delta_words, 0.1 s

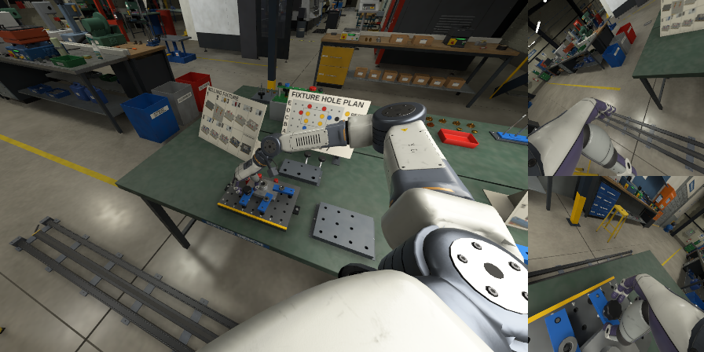R -67 542 442, 1 100 0, -99 1 -11, 45, tips 15 17 124, 23 76 125, 6 76 125, -10 40 66, -22 39 59. L -579 279 24, 0 100 0, 47 0 -88, 96, tips 15 12 123, 21 -106 124, 4 -106 125, -13 -107 122, -28 -104 102. Base. Head -28 47. Camera 1496, 0 73 69, 100 0 0

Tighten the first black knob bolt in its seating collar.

R left 1 ccw 23 open 1t500500500i500501500m500500500r500500500l500501500 L left 1 tipaway 0 B500500500
